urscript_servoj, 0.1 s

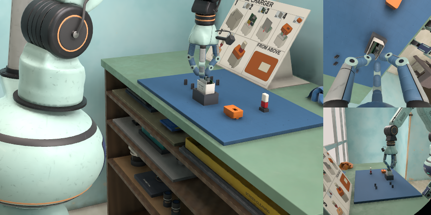R joints -24 29 102 -5 41 -153, 441 210 106, 1 1 -100, -100 -1 -1, 13, tips 0 -14 147, 13 7 147, -12 7 146. Torso joints 268. Base. Camera -215 -1085 545, 35 86 -36, 93 -37 2
servoj([-0.4272, 0.5067, 1.7789, -0.0814, 0.7181, -2.6708])
rq_move(232)
set_thumb([0.000, -0.014, 0.147])
set_index([0.013, 0.007, 0.147])
set_middle([-0.012, 0.007, 0.146])
set_torso([0.268])
set_base([0.000, 0.000, 0.0000])

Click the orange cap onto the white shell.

servoj([-0.4236, 0.4933, 1.7793, -0.0805, 0.7303, -2.6017])
rq_move(233)
set_middle([-0.013, 0.008, 0.147])
